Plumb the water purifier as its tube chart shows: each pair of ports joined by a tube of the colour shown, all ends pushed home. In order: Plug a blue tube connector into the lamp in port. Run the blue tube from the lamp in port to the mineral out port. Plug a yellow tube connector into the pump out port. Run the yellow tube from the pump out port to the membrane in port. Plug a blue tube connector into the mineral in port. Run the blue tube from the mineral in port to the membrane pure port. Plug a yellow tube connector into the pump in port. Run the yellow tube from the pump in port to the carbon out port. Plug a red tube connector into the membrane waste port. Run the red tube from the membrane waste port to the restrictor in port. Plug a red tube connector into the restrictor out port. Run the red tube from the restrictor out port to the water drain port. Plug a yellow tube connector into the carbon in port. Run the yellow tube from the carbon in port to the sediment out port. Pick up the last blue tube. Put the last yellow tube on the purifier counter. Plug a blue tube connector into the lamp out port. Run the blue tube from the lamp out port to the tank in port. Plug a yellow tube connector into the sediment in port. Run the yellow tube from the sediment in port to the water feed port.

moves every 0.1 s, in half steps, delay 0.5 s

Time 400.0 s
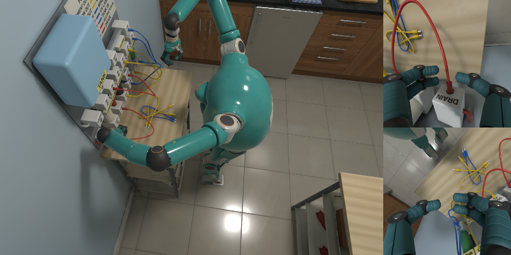C561 R473743479497600497419495442020t500481630i512518631m488518631e519675541 L407785389502592540472539412027t500523629i512478630m488479630e468708330

R503542490500534500500 L535486490512486474500
R501542491500534500500 L533486492512486474500
R501542491499534498500 L533490492512488474500
R499542490499534498500 L532496493512488474500
R498542488500534500500e478492468 L532498493512486474500
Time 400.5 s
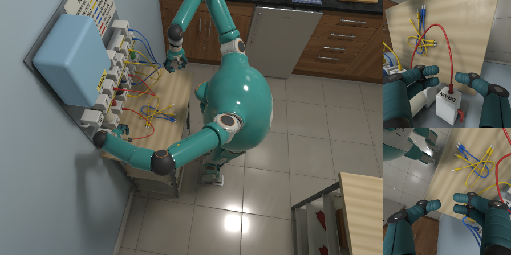C561 R476755477496600498404496471020t500481630i512518631m488518631e515675539 L416775386516585550492551414026t500522629i512479630m488479630e472708326

R497544486501534502500 L533500497512486473500
R495544487501532502500 L532500499514486474500
R494548489500532500500 L530502502512486474500
R492546488500534500500t500501500 L531498504512488474500
R491546486498534501500 L532500506512488474500
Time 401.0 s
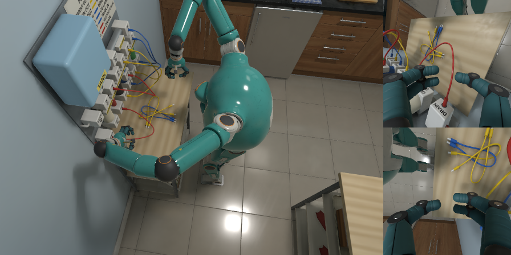C561 R476766474497600499400497503020t500481630i512518631m488518631e508675532 L425772384528573562517559421026t500522629i512479630m488479630e476710321

R492546484498534501500e469502456 L532502508512486473500
R490546484500534500500 L534500511512486473500
R488548485500534500500 L534500513512486474500
R488550483500534500500 L533500516513486476500
R484552480500532500500i500499500m500499500 L533502516512486474500
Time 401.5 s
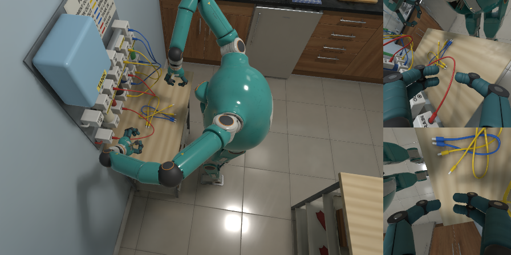C561 R474779470497600501406497535020t500481630i512518631m488518631e499675523 L434772385536557573542560432026t500522629i512479630m488479630e479713317

R474552480501530502500 L534500518512488474500
R467552480501528502500e465528449 L532502518512488474500
R462548477498524501500 L529502517511488477500
R462546477498520501500 L524502515509490482500
R465540478500516500500 L519498510506492487500
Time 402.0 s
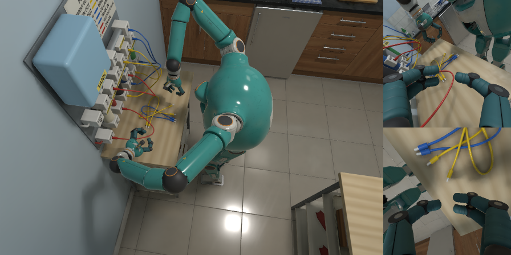C561 R471793466498600502423497563019t500482629i512518631m488518631e490679509 L443772388537540584564554446026t500522629i512479630m488479630e483716312

R472534482500512500500 L513502506505496490500
R480524486501510502500 L506502504
R486516490 L501500502502500499500
R492508496498502501500
hold
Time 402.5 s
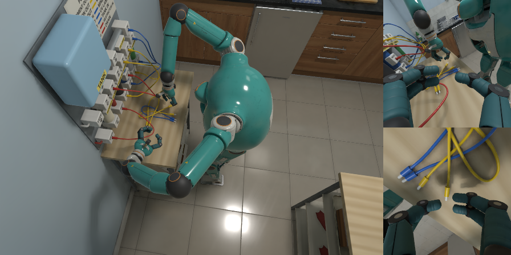C561 R462806460498600502439497579018t500482630i512517631m488517631e480689499 L451771393535524591580543458026t500522629i512479630m488479630e487718309

hold
hold
hold
hold
hold
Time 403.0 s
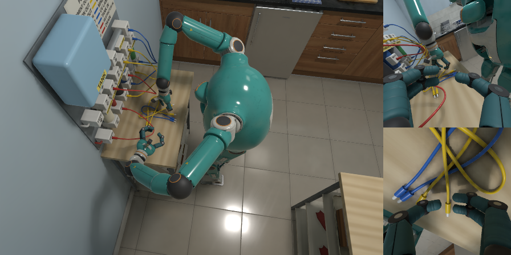C561 R457811457498600502445497583018t500482630i512517631m488517631e478693497 L452771394534521592582541460026t500522629i512479630m488479630e487718309

hold
hold
R499504498
R497508499500502500500
R496516499502504499500
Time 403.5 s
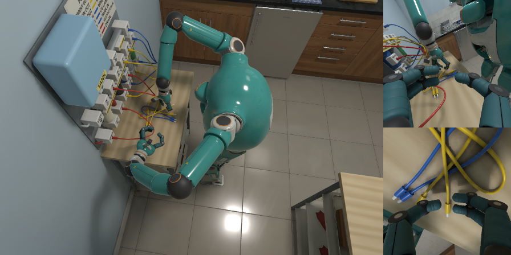C561 R457811457498600502445497583018t500482630i512517631m488517631e478693497 L452771394534521592582541460026t500522629i512479630m488479630e487718309

R496520499500504500500
R498522501e495510485
R500522500
R500516500
R500510500
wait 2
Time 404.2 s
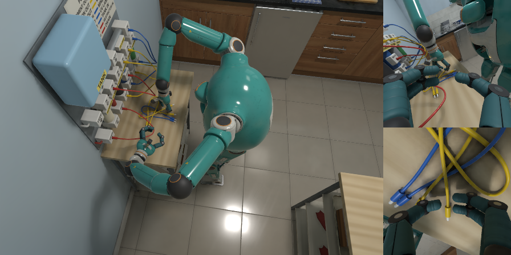C561 R457815457498600502447497584018t500482630i512517631m488517631e476696494 L452771394534521592582541460026t500522629i512479630m488479630e486718309

hold
hold
hold
hold
hold
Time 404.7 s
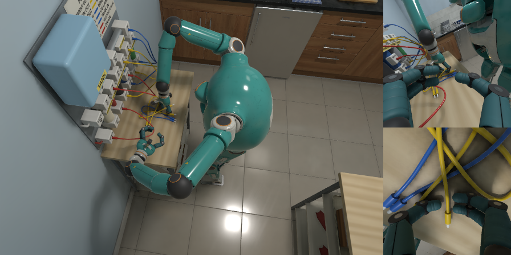C561 R457818457498600502446497584018t500482629i512517631m488517631e475697493 L452771394534521592582541460026t500522629i512479630m488479630e487718309

R500502500
Rt500505500i500495500m500495500
hold
Ri500495500m500495500
Rt500504500i500494500m500495500
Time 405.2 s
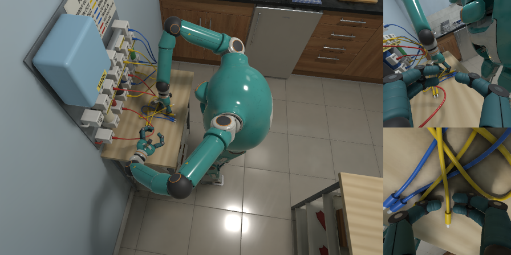C561 R457818457498600502446497584018t500482629i512517631m488517631e475697493 L452771394534521592582541460026t500522629i512479630m488479630e486718309

Ri500495500m500495500
Rt500503500i500494500m500495500
Rt500504500i500494500m500494500
Ri500494499m500494499
R500502500t500500499i500493499m500494499
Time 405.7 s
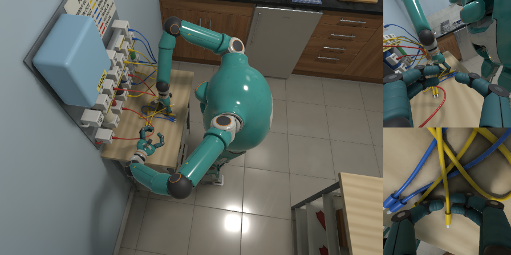C561 R457818457498600502446497584009t500486629i512512631m488512631e475697493 L452771394534521592582541460026t500522629i512479630m488479630e486718309

Ri500498499m500493499
R500504500t500503498i500497498m500498498
Rt500506497i500496497m500497497
R500502500t500509496i500494496m500496496
hold
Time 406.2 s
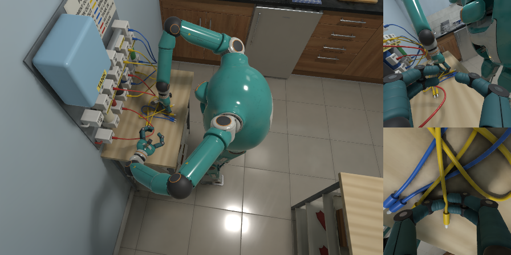C561 R457818457498600502446497584001t500488631i512507632m488507632e475697493 L452771394534521592582541460026t500522629i512479630m488479630e486718309

Rt500508496
hold
hold
hold
R500498500
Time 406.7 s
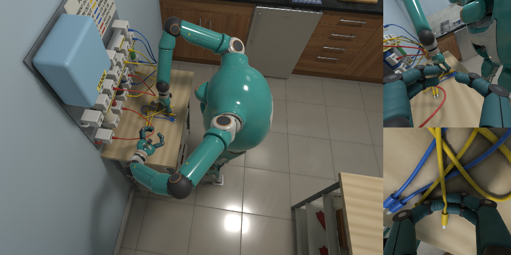C561 R457819457498600502446497584000t500488630i512506631m488505631e475698493 L452771394534521592582541460026t500522629i512479630m488479630e486718309

R500494500
R502486499
R504482501
R508478504
R512474504
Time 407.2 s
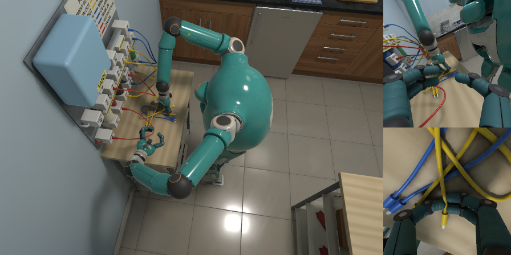C561 R457819457498600502447497584000t500489630i512506631m488505631e475698493 L452771394534521592582541460026t500522629i512479630m488479630e486718309

R518466509502494499500
R524460515502484499500
R525456517500480500500
R524456515500480500500
R522454514502480499500
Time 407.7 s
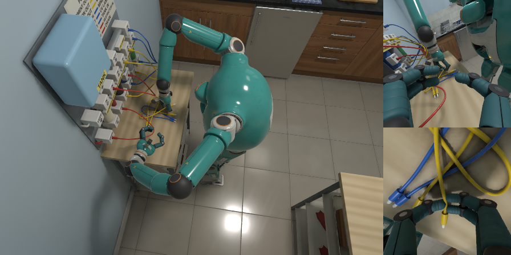C561 R458813458498600502447497584000t500489630i512506631m488506631e477693495 L452771394534521592582541460026t500522629i512479630m488479630e487718309

R520452514502478499500e528468530
R517450513500476500500 Le499492503
R515450512500474500500
R512448511500474500500
R515452512501474497500
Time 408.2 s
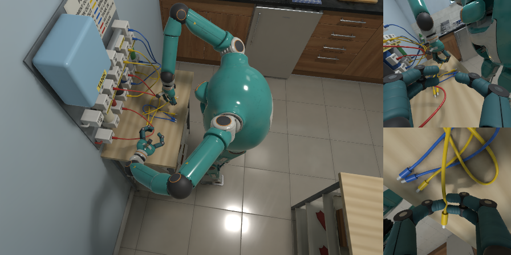C561 R465801462497600503433496574000t500489630i512506631m488506631e484684503 L452771394534521592582541460026t500522629i512479630m488479630e487718309

R512450509502472499500
R511450507500470500500
R509450507499470498500
R508448506499470498500e530488530
R506450504500468500500
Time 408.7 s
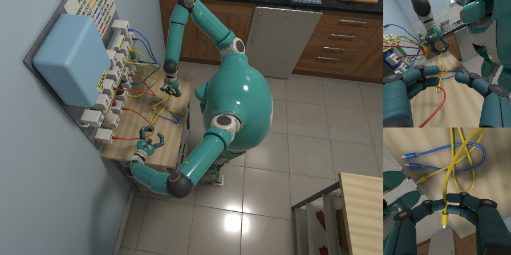C561 R469787465496600502417496556000t500489630i512506631m488506631e493677513 L452771394534521592582541460026t500522629i512479630m488479630e486717310

R503452503502466499500
R501452502502466499500
R499454503500468500500
R497458503499468498500
R496460501499466498500
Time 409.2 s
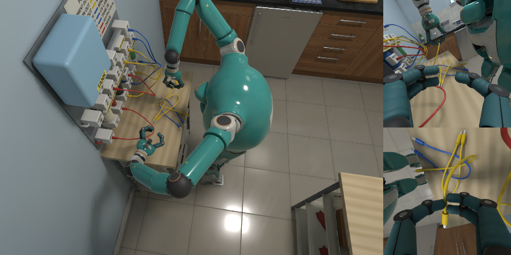C561 R471773467496600501404496529000t500489630i512506632m488506631e501674522 L452771394534521592582541460026t500522629i512479630m488479630e486717310

R496460499499466498500
R494462500500470500500e510498509
R496478501500482500500
R498492501500494500500
hold
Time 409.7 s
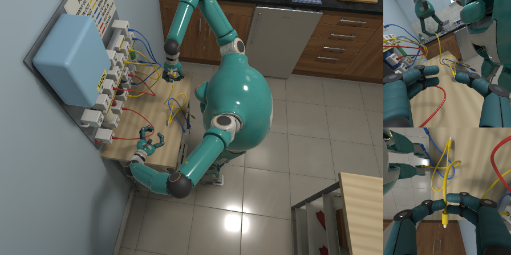C561 R471761467497600500400497497000t500489630i512506632m488506631e505674529 L452771394534521592582541460026t500522629i512479630m488479630e486717310

L500500500
hold
hold
hold
hold
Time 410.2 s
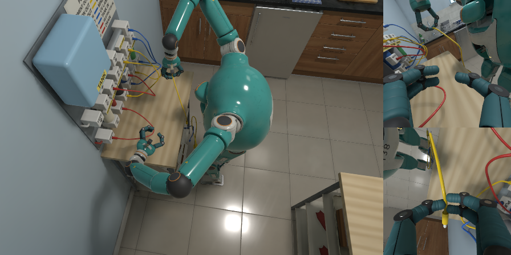C561 R470756467497600499402497482000t500489630i512506632m488506631e506674530 L452771394534521592582541460026t500522629i512479630m488479630e486717310

hold
hold
hold
hold
hold
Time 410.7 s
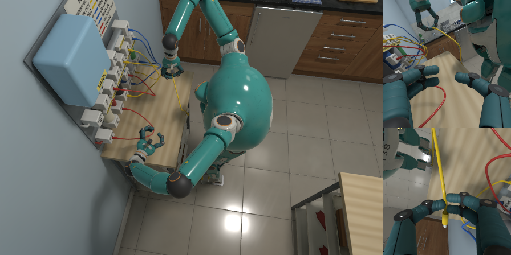C561 R470756467497600499402497482000t500489630i512506632m488506631e506674530 L452771394534521592582541460026t500522629i512479630m488479630e486717310

hold
hold
hold
hold
hold
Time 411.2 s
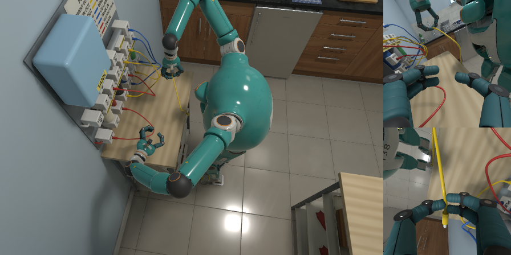C561 R470756467497600500402497482000t500489630i512506632m488506631e506674530 L452771394534521592582541460026t500522629i512479630m488479630e486717310

hold
hold
hold
hold
hold
hold
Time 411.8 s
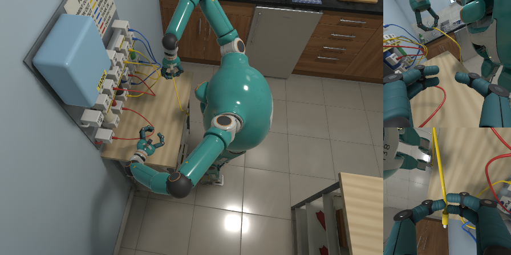C561 R470756467497600500402497482000t500489630i512506632m488506631e506674530 L452771394534521592582541460026t500522629i512479630m488479630e486717310

hold
hold
hold
hold
hold
hold
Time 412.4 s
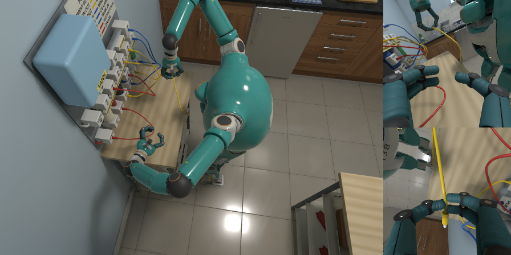C561 R470756467497600500402497483000t500489630i512506632m488506631e506674530 L452771394534521592582541460026t500522629i512479630m488479630e486717310

hold
hold
hold
hold
hold
hold
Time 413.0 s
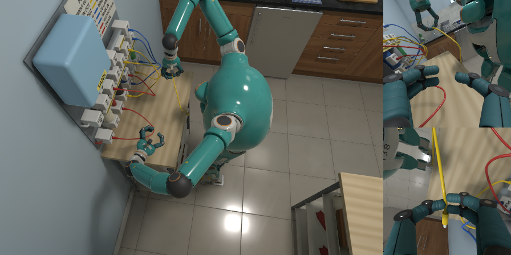C561 R470756467497600500402497483000t500489630i512506632m488506631e506674530 L452771394534521592582541460026t500522629i512479630m488479630e486717310

hold
hold
hold
hold
hold
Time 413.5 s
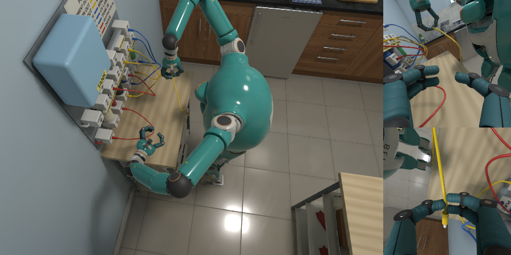C561 R470756467497600500402497483000t500489630i512506632m488506631e506674530 L452771394534521592582541460026t500522629i512479630m488479630e486717310

hold
hold
hold
hold
hold
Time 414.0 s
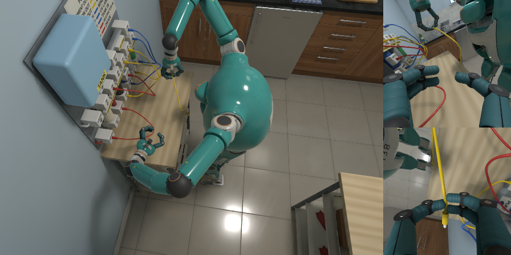C561 R470756467497600500402497483000t500489630i512506632m488506631e506674530 L452771394534521592582541460026t500522629i512479630m488479630e486717310

hold
hold
hold
hold
hold
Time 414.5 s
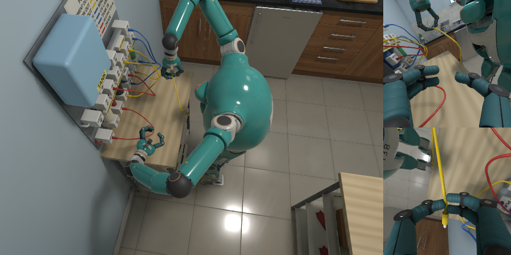C561 R470756467497600500402497483000t500489630i512506632m488506631e506674530 L452771394534521592582541460026t500522629i512479630m488479630e486717310

hold
hold
hold
hold
hold
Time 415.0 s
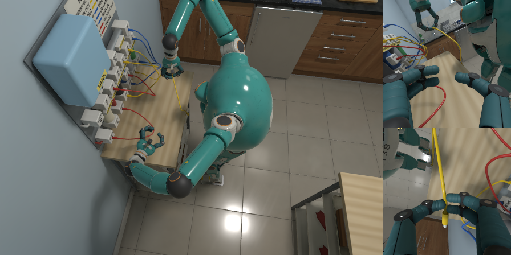C561 R470756467497600500402497483000t500489630i512506632m488506631e506674530 L452771394534521592582541460026t500522629i512479630m488479630e486717310

hold
hold
hold
hold
R500492500500494500500
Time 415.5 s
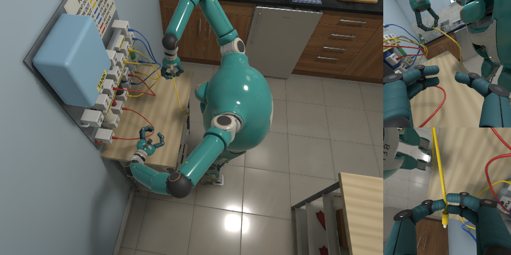C561 R470756467497600500402497483000t500489630i512506632m488506631e506674530 L452771394534521592582541460026t500522629i512479630m488479630e486717310

R498482501500488500500
R498474501500484500500
R496468501500480500500
R494462500500474500500
R492460501501472497500 L501500502
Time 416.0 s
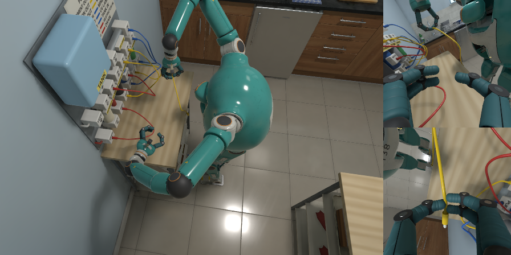C561 R470755467497600499402497481000t500489630i512506632m488506631e506674530 L452771394534521592582541460026t500522629i512479630m488479630e486717310

R492460501501470497500e504496501 L503502508
R492460501500468500500 L503504516499500498500
R490458501500468500500 L504508524501500497500
R488462502500468500500 L507512532501498497500
R488464502502468499500 L507512538501498496500
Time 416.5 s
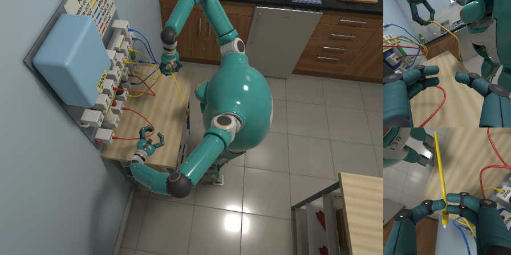C561 R469746468498600499408497461000t500489630i512506632m488506631e508675532 L452771394534521592582541460026t500522629i512479630m488479630e486717310

R490466501502468499500 L508512540501500496500
R487468500501468502500 L508512540502500495500
R485468501501468502500e499496492 L510512541
R485468501503468501500 L508512542501500497500
R487470498503468501500 L508512540501500496500
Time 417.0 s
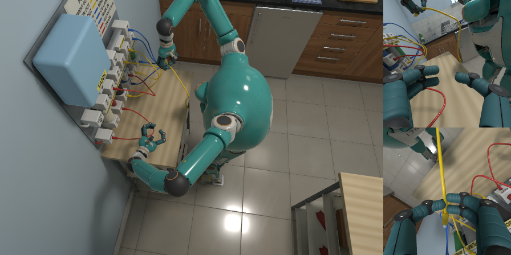C561 R466735468498600499425498434000t500489630i512506632m488506631e508675532 L454774401534519592583539461026t500522629i512479630m488479630e483718312

R485466499501468502500 L508508540502498495500
R482472502502470499500 L510514541
R481474500502468499500 L508514542501500497500
R480476498503468501500 L506510540501500496500
R483480500501472502500 L506510536501498496500e480508522
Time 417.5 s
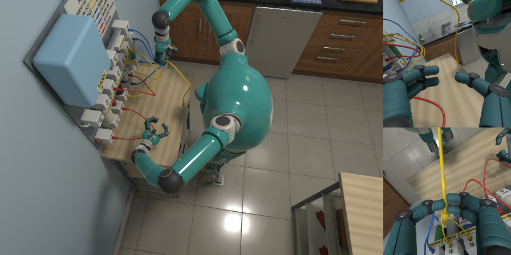C561 R463726468497600499449498414000t500489630i512506632m488506631e506674530 L456777412535517592584537461026t500522629i512479630m488479630e477722315

R485484501501478502500 L506510530501498497500
R489488500501484502500 L505506521502500499500
R491496499502488499500 L503506514501500497500
L500502506
hold
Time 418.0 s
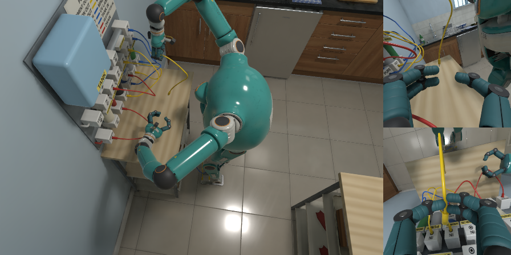C561 R457719468497600500476499403000t500489630i512506632m488506631e503675528 L459780423535514593586534462026t500522629i512479630m488479630e471726321

hold
hold
hold
hold
hold
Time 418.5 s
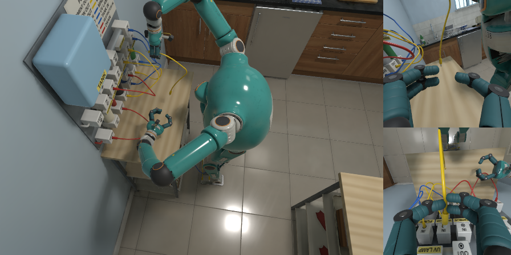C561 R456717468497600500485500401000t500489630i512506632m488506631e502675526 L460781427535513593587533463026t500522629i512479630m488479630e469727323

hold
hold
hold
hold
hold
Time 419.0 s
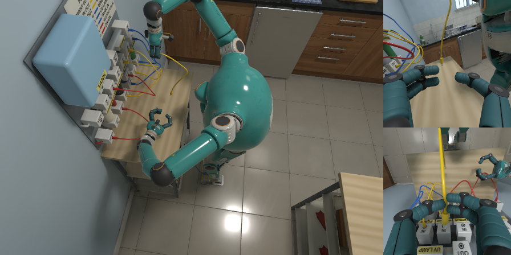C561 R456717468496600500485500401000t500489630i512506632m488506631e502675526 L460781427535513593587533463026t500522629i512479630m488479630e470727323

hold
hold
hold
hold
hold
